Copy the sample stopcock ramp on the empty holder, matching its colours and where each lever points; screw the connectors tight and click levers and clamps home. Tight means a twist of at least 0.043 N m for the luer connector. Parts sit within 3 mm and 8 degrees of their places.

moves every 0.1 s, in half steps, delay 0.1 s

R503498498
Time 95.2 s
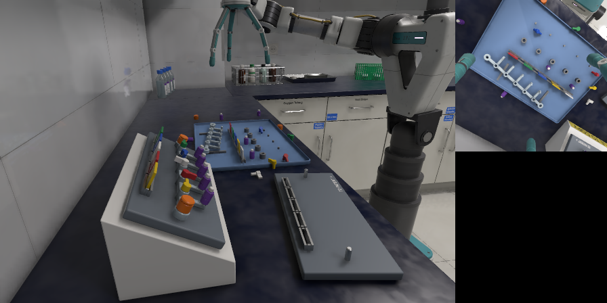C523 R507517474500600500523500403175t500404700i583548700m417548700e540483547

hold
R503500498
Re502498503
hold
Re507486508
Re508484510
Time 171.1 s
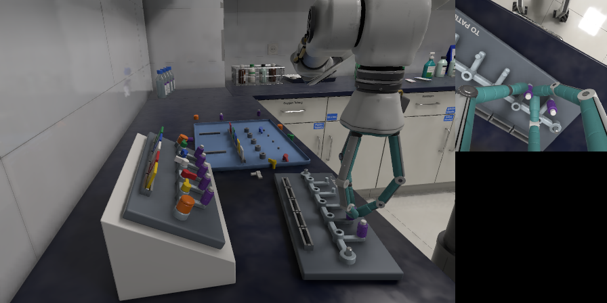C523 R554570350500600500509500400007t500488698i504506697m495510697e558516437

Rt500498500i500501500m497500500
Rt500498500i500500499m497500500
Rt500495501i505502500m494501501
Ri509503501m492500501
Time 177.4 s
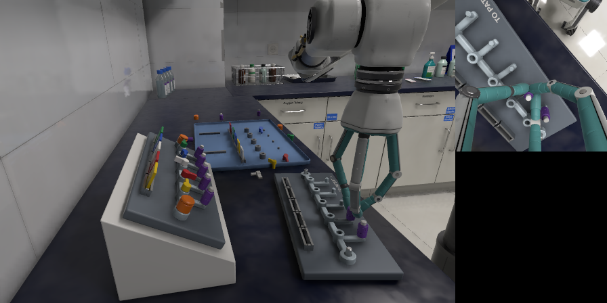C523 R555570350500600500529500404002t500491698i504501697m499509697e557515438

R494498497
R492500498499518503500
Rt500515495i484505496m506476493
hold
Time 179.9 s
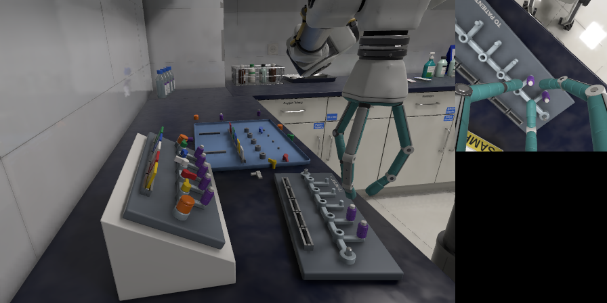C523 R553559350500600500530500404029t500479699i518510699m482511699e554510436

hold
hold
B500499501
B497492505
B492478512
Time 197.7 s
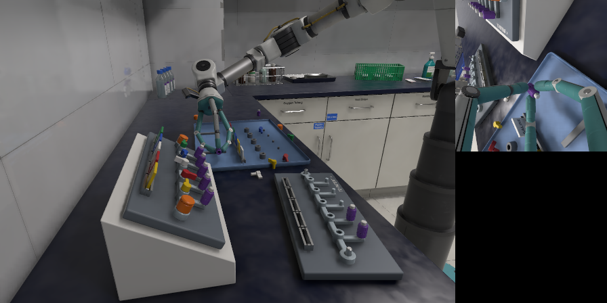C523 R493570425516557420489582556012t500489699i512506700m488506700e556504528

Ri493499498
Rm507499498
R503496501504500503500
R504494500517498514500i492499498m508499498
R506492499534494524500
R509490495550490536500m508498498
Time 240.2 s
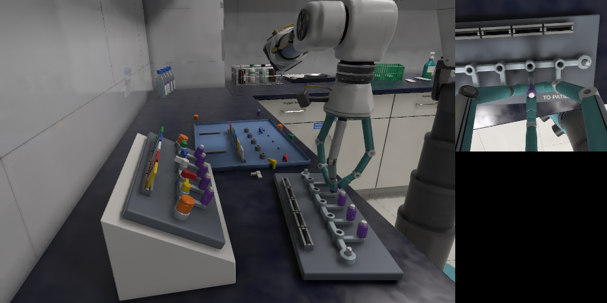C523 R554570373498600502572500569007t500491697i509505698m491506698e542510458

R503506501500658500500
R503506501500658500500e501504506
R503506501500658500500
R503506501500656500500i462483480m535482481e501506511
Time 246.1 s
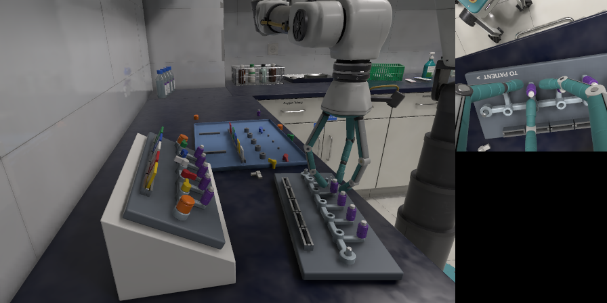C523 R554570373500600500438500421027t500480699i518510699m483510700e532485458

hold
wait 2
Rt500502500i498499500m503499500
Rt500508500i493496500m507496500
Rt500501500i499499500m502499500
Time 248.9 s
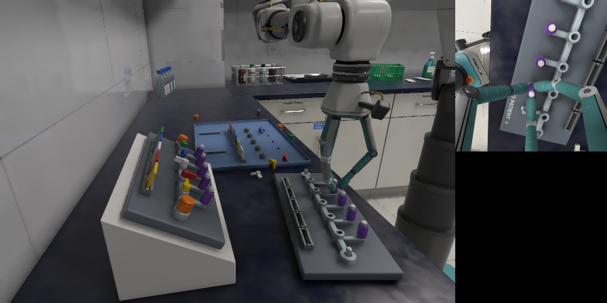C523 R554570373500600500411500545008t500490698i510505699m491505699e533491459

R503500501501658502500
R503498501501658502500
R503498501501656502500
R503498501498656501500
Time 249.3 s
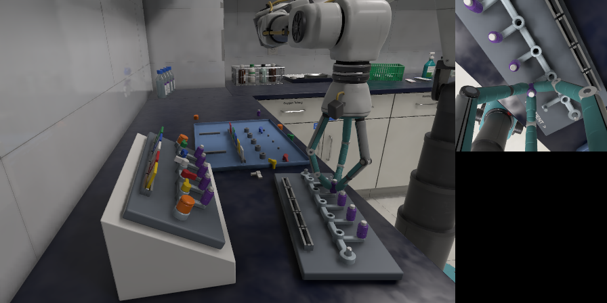C523 R554570373500600500474500597008t500490698i510505699m491505699e535494459

R503498501498656501500
R503498501498658501500t500513495i478491491m519487491
R502498499500658500500
R503500498500654500500
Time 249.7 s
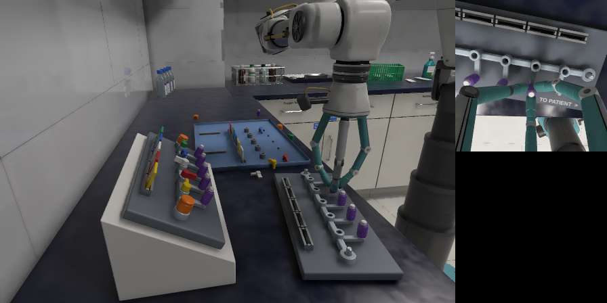C523 R554570373500600500554500584008t500490698i510505699m491505699e536499460

R502498499500636500500e515534503
R504498500500616500500
R503498501500598500500
R503498501500590500500
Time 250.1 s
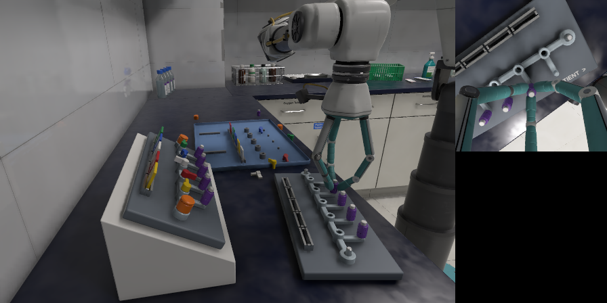C523 R554570373500600500595500532008t500490698i510504699m491505699e538504460

R502498499501588502500
R503498501501586502500
R504498500500586500500
R503498501500586500500i476494490m517485491
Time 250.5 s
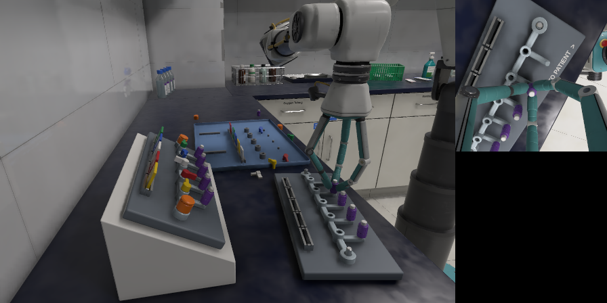C523 R554570373500600500599500487008t500490698i512502699m493507699e540507460

R503498501500586500500
R503498501500586500500t500510497i478498492m512484493
R503498501500586500500t500512496i476498491m513481492
R504498500500586500500t500513496i474498491m513479492
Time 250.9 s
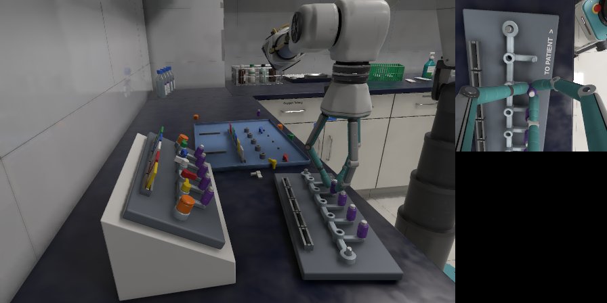C523 R554570373500600500583500444008t500490698i510501698m493509699e542510460

R502498499500588500500i476500492m514478491
R502498499501588502500i476502492m514477491
R502498499501588502500i478504492m514475490
R501498497501582502500i477506493m512473490
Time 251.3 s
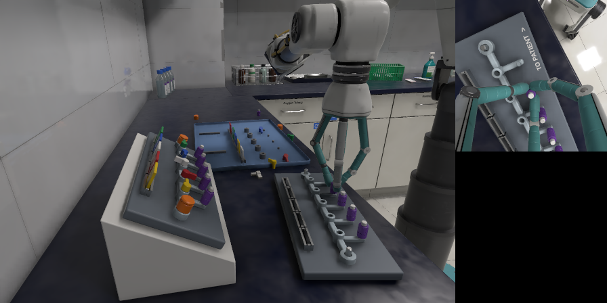C523 R554570373500600500549500413007t500490698i508498697m494510699e544513460

R501500497498560501500
R499500498498536501500t501513495i479508494
hold
hold
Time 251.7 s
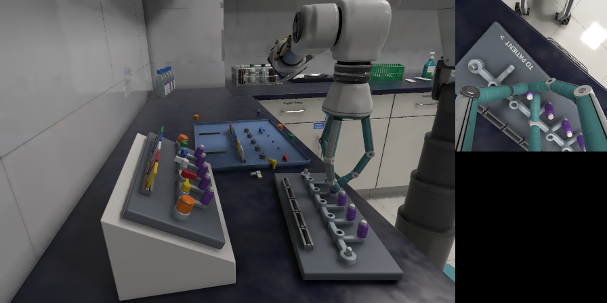C523 R554570373500600500525500403006t500490698i506497697m495510698e545516460

hold
hold
R496498497501456502500t501510497i490500497m513485494
R496500497501418502500t500503499i495502499m503493498
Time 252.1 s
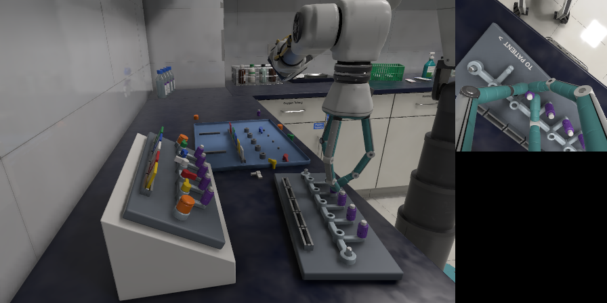C523 R554570373500600500527500404006t500490698i506497697m495510698e545515460

R497498499501416502500t500499500i500501500m499500500
Ri500501500
R499498498t500499500i500501500m499501500
Rt500498500i500501499m498500500
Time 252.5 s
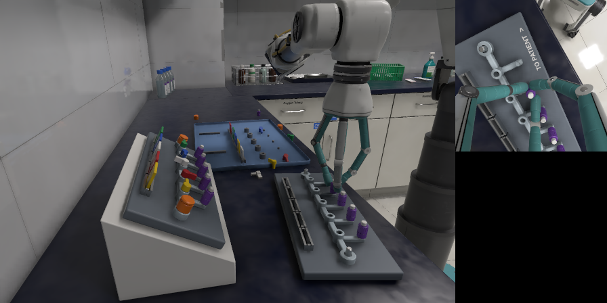C523 R554570373500600500559500419011t500488699i510498698m493512699e543512460

R502498499500496500500t500494500i504505500m494501500
Rt500492500i507511500m491501500
Ri508513501m492500500
Ri505508502m495499501
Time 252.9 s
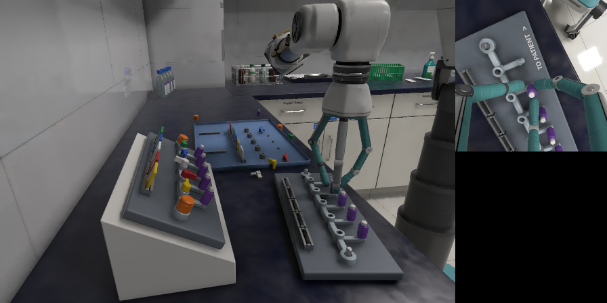C523 R554570373500600500560500420026t500480699i517508698m485512699e543512460

R503494498t500499501i501502502m497498501
R503474498
R503450498i499499500
R504434500e481466495
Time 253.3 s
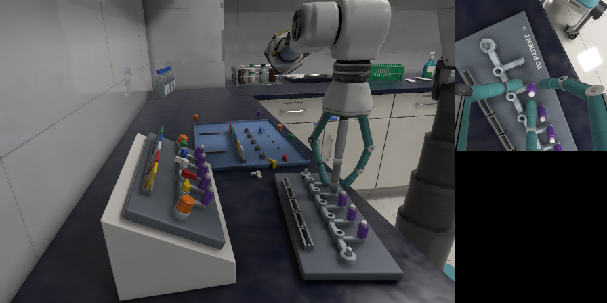C523 R554568373500600500560500420029t500479700i518511700m482511700e543511460

R504432500e475454496
R503450501e478460498
hold
hold
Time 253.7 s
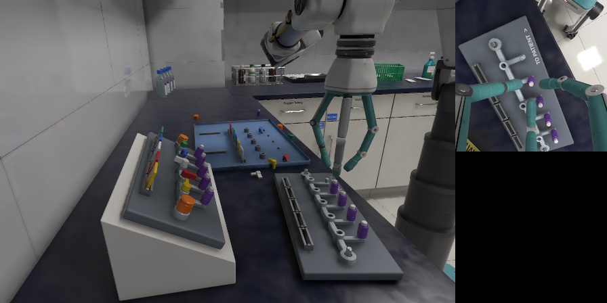C523 R554559373500600500560500420029t500479700i518510700m482511700e540506459

hold
hold
hold
B501503496
B503512483
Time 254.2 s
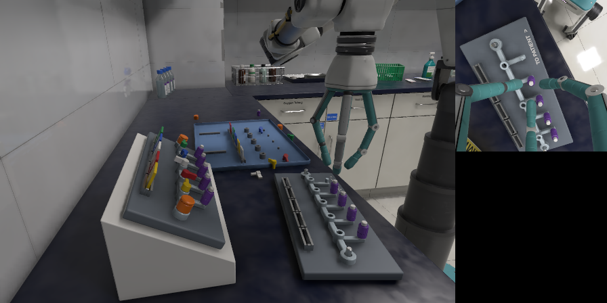C523 R554559373500600500560500420029t500479700i518510700m482511700e540505459

B506524465
R506496494 B509535448
B512542437
B513545434
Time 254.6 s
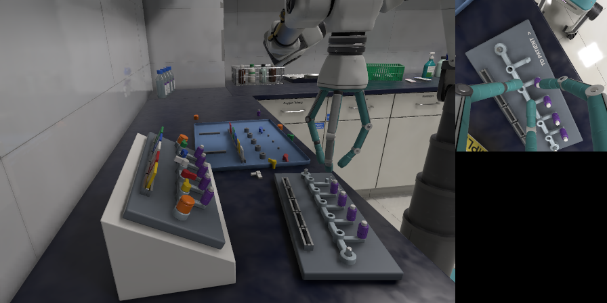C523 R551559375500600500551500414029t500479700i518510700m482511700e548505460

B512542437
B510535447
B507524462
B503511480
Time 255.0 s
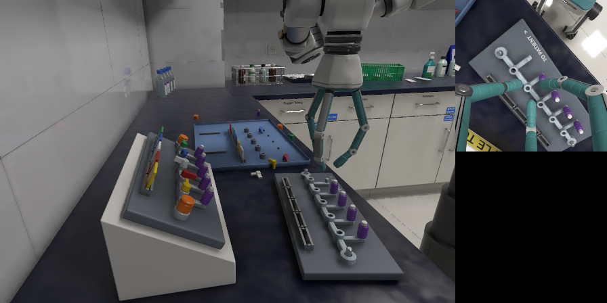C523 R548559376500600500536501407029t500479700i518510700m482511700e558505464

hold
hold
hold
hold
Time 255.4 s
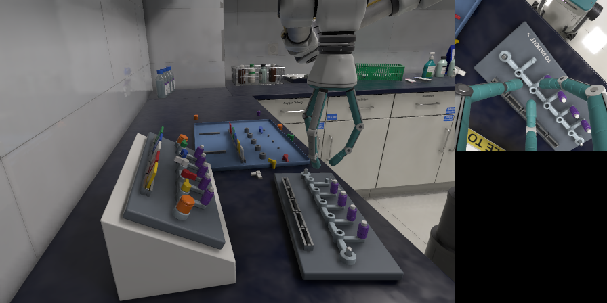C523 R547559379500600500534500406029t500479700i518510700m482511700e559505466

hold
R504498519500492500500t500502500i499499500m501499500 B500500500
R500498550500482500500t500505498i494497498m506497498
R494500597500470500500t500501500i499500500m501499500
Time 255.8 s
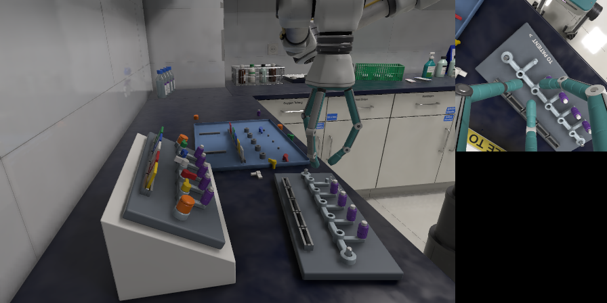C523 R547559379500600500535500406027t500480700i517510699m482510700e559505468

R492500633500460500500
R491500656500452500500
R491500670502448499500
R490500675503446501500
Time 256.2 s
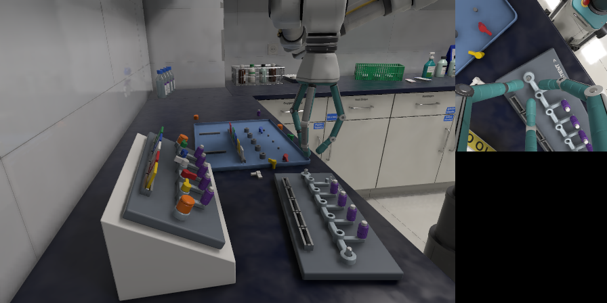C523 R545559399500600499554500416026t500480700i516510699m483509700e564501489

R491500677503444501500
R491500677502444499500
R491498677502444499500
R491498677502444499500
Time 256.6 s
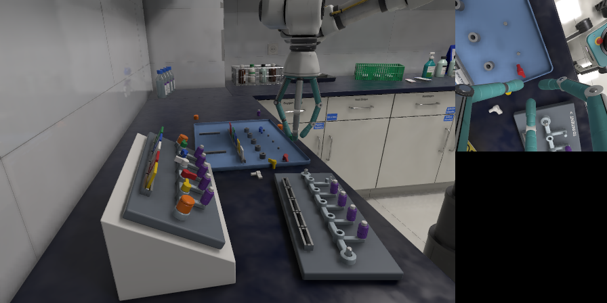C523 R543560427500600500576500435026t500480700i517510699m483509700e575492513

R489498678500444500500
R489500678500444500500
R489500678500444500500
R489498678503444501500
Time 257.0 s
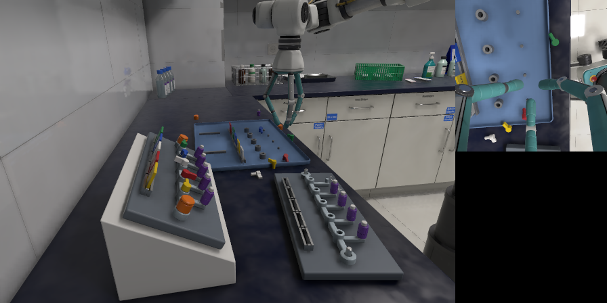C523 R541560455500600499592500460026t500480700i517510699m483509700e591479532

R489498678503444501500
R489498678503444501500
R489498678500444500500
R489498678500444500500
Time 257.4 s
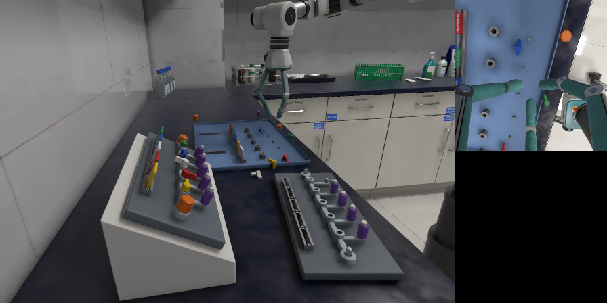C523 R539561482500600500599500489026t500480700i517510699m483509700e605466541

R489498678500444500500
R487498679501444502500
R487498679501444502500e544454512
R489500678501444502500e535474510
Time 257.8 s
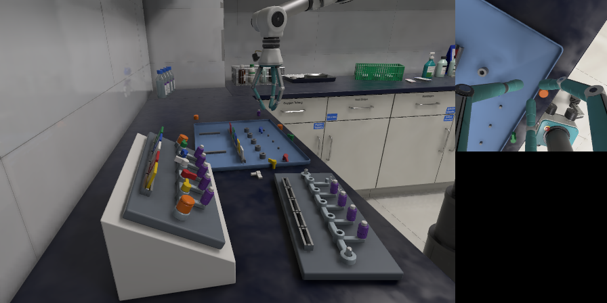C523 R537561510500600500598500518026t500480700i517510699m483509700e614455545

R489500673501444502500e522488506
R491502661501450502500
R493506639501456502500
R497516605503466501500
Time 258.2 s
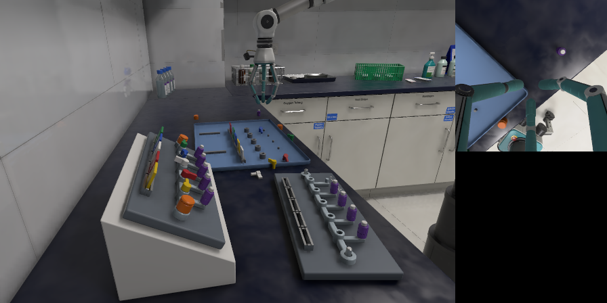C523 R535562536500600499589500545026t500480700i517510699m483509700e617453545

R497522573503476501500
R500520541
R502512520
hold
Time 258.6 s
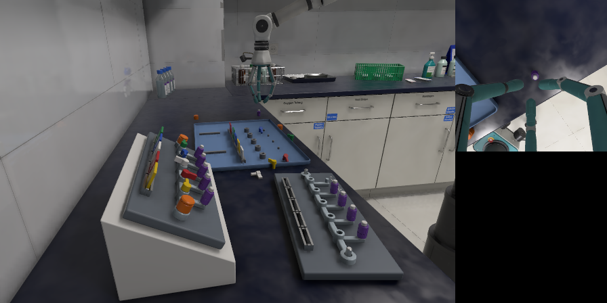C523 R534565548500600500583500556026t500480700i517510699m483509700e616454545

hold
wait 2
R503496496500498500500
R501510497
R498534501
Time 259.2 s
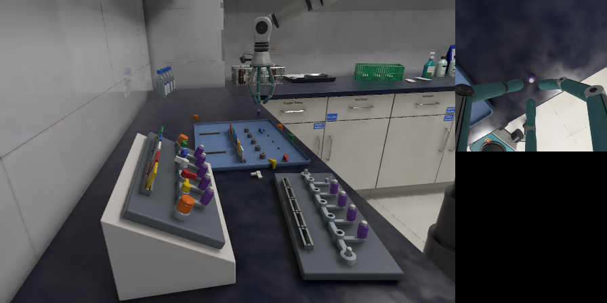C523 R534565549500600500582500557026t500480700i517510699m483509700e616454545

R497556502
R497566504
R501556502
R502536499
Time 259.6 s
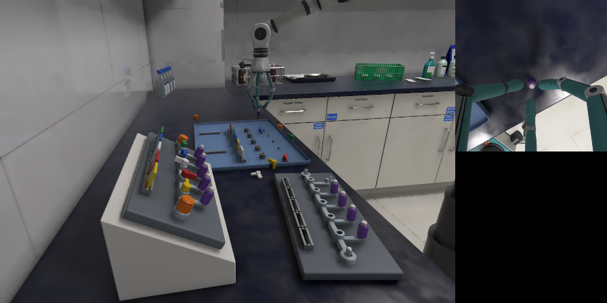C523 R533574549500600500582500557026t500480700i517510699m483509700e613459544

hold
hold
hold
hold
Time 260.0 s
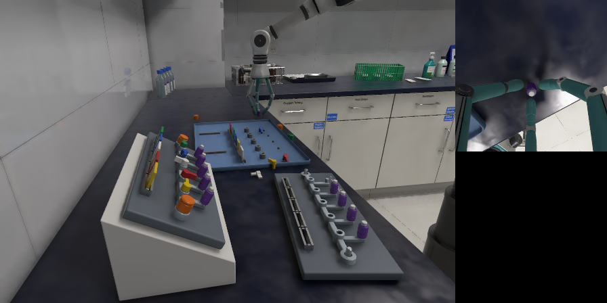C523 R533577549500600500582500557026t500480700i517510699m483509700e612460544

Rt500506500i496497500m505498500
hold
Rt500506500i496497500m505497500
Rt500502499m502499499
Rt500509497i489494496m511494496
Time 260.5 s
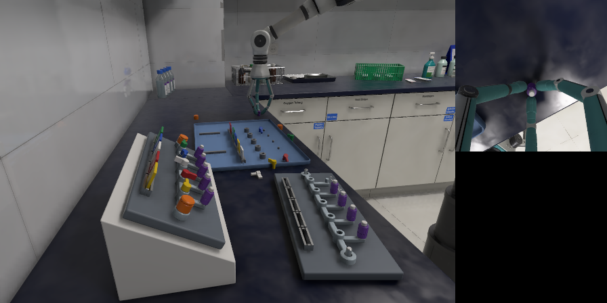C523 R533577549500600500582500557014t500487700i512507699m488507700e612460544

R502496499t500501500i498499500m501499500
R502486499t500504499i495497498m505497498
R502472499t500510496i486492494m514492494
R503456498t500516493i479488490m521488490
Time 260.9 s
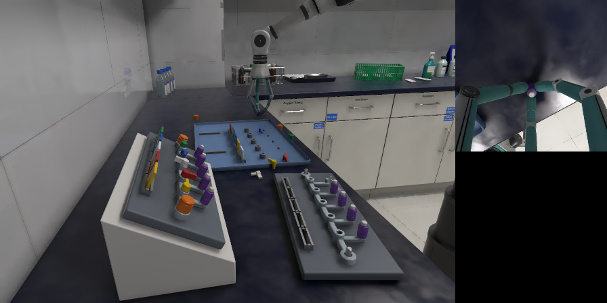C523 R533577549500600500582500557010t500489699i511506699m490506699e612459544

R503450498t500514495i481489492m519489492
R503456498t500515494i479488490m521488490
R503470498t500517494i476486489m524486489
hold
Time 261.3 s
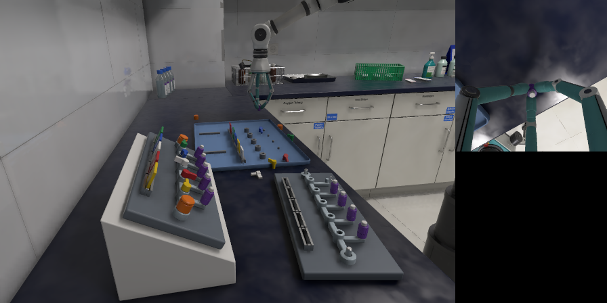C523 R533570549500600500582500557008t500491698i510506699m491505698e614456545

hold
Ri477487489m523487489
Rt500516494i478488490m522488490
hold
R503496485500492500500t500514494m521488490
R506494462500478500500
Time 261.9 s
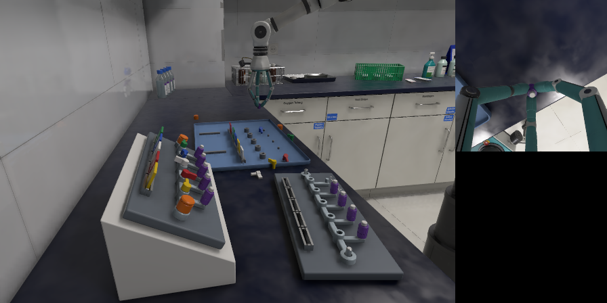C523 R533569549500600500582500557008t500491698i510505699m491506698e615456545

R510492428500458500500
R516490393500436500500t500517494i475487489m524487489
R520488363500418500500t500519493i473486487m527485487
R522488341500404500500i472485486m527485486
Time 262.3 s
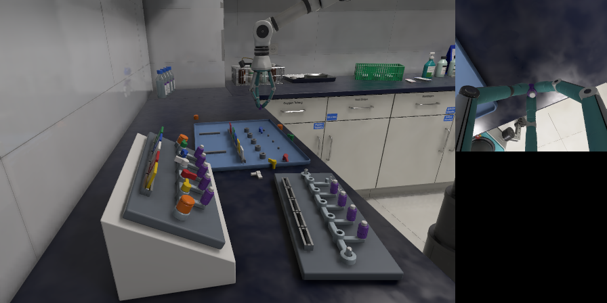C523 R534569539500600500567500574008t500491698i510506699m491505698e615455545

R524488329498396501500i473485487m527485487
R524488322498392501500t500518493i473486487m526485487
R524486322498390501500
R525488319500390500500
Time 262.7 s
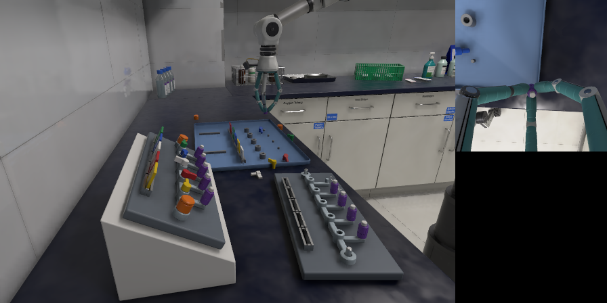C523 R538567513499600500518500598008t500491698i510506698m491505698e613457544

R523486320500390500500t500517494i474486488m526486488
R523488320500390500500
R524486322500390500500
R526488321500390500500
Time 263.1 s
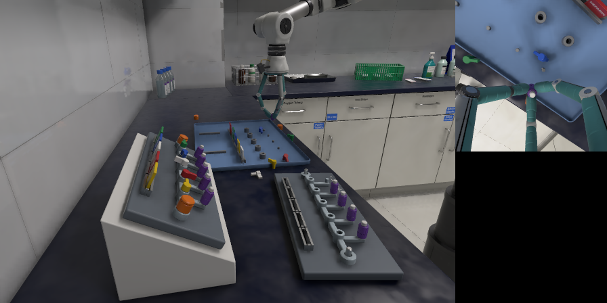C523 R541566485499600500460500592008t500491698i510506699m491505698e604467541

R526486321500392500500t500516494i476487489m524487489e413576443
R523488320501392502500e406576431
R523486320501390502500t500515494e400574416
R523486320501390502500i476488489
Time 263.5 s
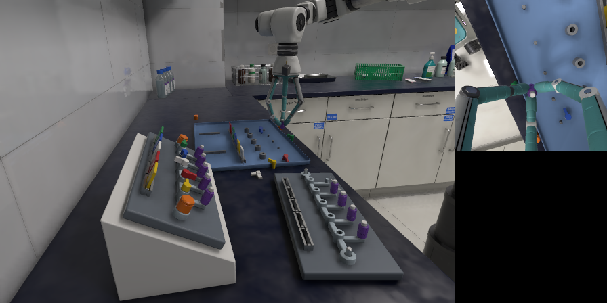C523 R544564458499600499416499555008t500491698i510506699m491506698e590480531

R524486322501390502500
R526486321501390502500
R526488321501390502500t500516494i475487488m525487488
R525488319501390502500
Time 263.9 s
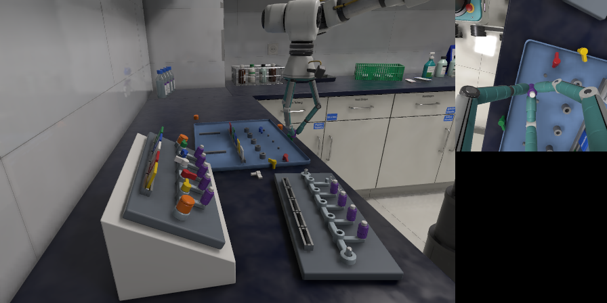C523 R548563430499600499400499498008t500491698i510506699m491505698e574491512

R524488322501392502500
R524488324502392503500
R523492336502400503500
R522498355502410503500
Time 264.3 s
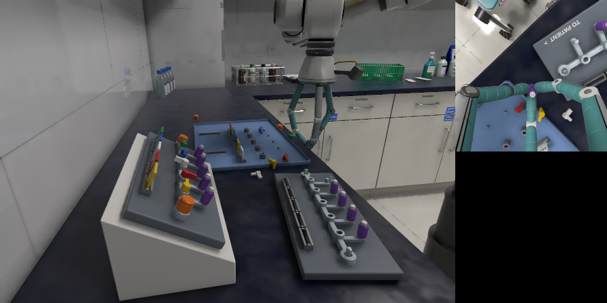C523 R551561403498600499417498444008t500491698i510506699m491506698e561496488

R519512386501430502500
R514526422501450502500
R509532454500470500500
R505524476
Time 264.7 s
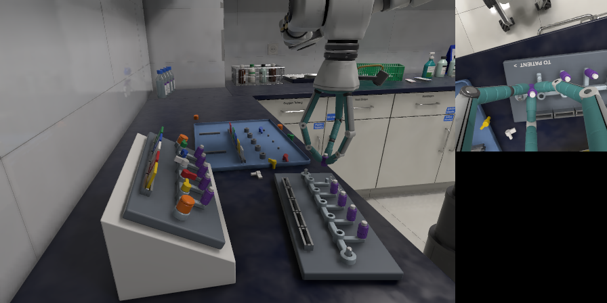C523 R553564386498600500444499417008t500491698i510506699m491506698e557497474

hold
hold
hold
hold
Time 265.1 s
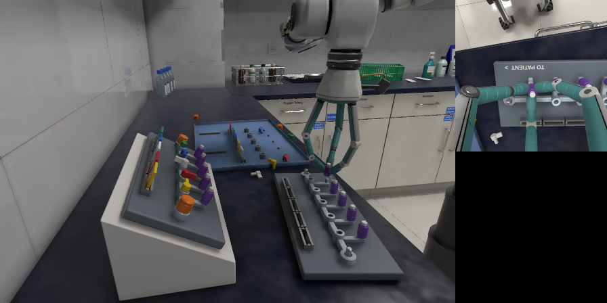C523 R553566384498600499447498415008t500491698i510506699m491506698e557498473

R503500501497500499500
R504502503495500498500
R503504505493500495500
R503504505493500495500
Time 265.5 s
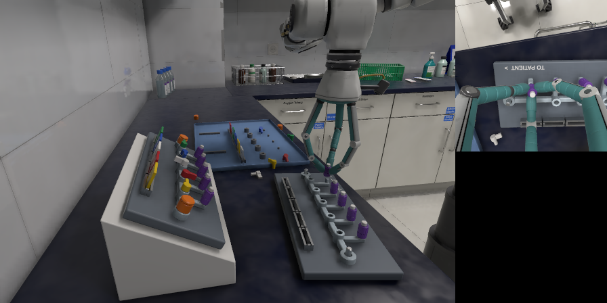C523 R553567384499600497447497415008t500491698i510506699m491506698e558498475

R502506503
R503508501
R503506498499500498500
R503504498
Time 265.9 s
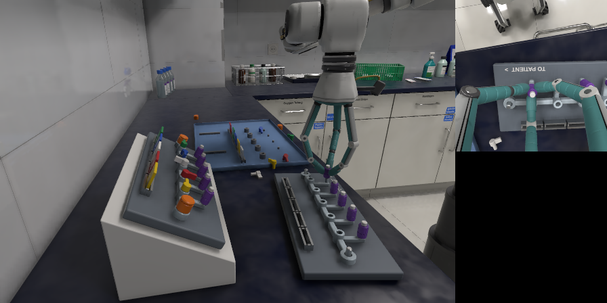C523 R554568384501600495447496415008t500491698i510506699m491506698e558499476

R503504498
R502506499
R502510499
R502514499
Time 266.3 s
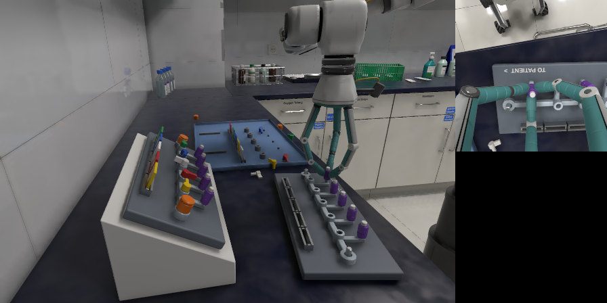C523 R554569384501600495447496415008t500491698i510506699m491506698e559500476

Rt500515495m526488488
R503508501500504500500
R503508501500524500500t500516494i474488488m526487487
R504508500500550500500
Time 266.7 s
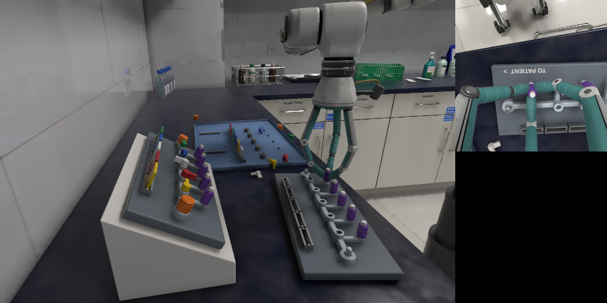C523 R554570384501600495445496417008t500491698i510505698m492506698e559500477

R504506500500586500500
R506506499500618500500i472487487m527487487e516532500
R506506499500640500500t500517494
R508506498500652500500i471487487m528486487
